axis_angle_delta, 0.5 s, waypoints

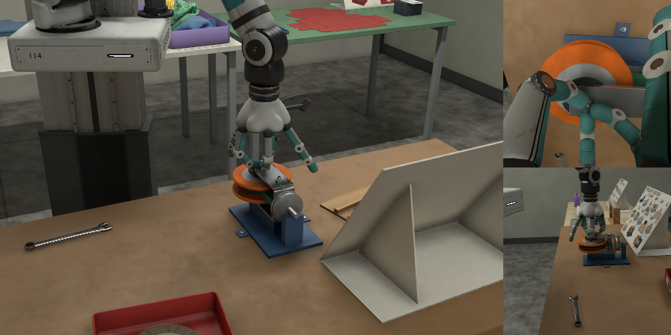R 334 439 116, 1 0 -100, 88 -48 1, 8, tips 0 -12 132, 100 -32 140, 7 9 132, -8 11 132, -89 -29 145. Camera 1439 381 664, -89 3 -45, 3 100 1

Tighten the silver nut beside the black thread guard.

position: 0.0 0.0 -0.1; rotation: -0.22 0.29 -0.93 0.2; gripper: 2.3; thumb: 0.0 -0.8 0.0; index: 0.6 -0.2 -0.5; middle: 0.5 0.7 0.0; ring: -0.4 0.5 0.0; little: -1.1 -0.4 -0.7
